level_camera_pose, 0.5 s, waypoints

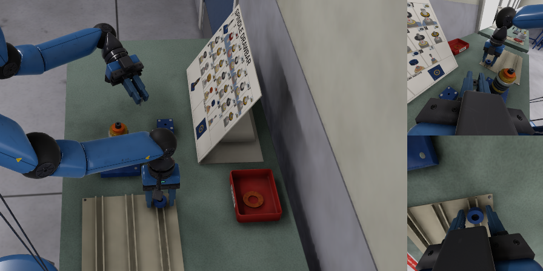R -34 1294 1016, 0 100 0, 99 0 14, 49. L -102 1156 1270, 54 34 -77, -82 0 -57, 14. Base. Camera 2175, 5 71 70, 100 -6 0
R492824504500600500599500514049 L475789568554534423418500443014 B500500500

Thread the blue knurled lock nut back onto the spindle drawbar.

R492823504500600500599500514025 L475789568554534423418500443000
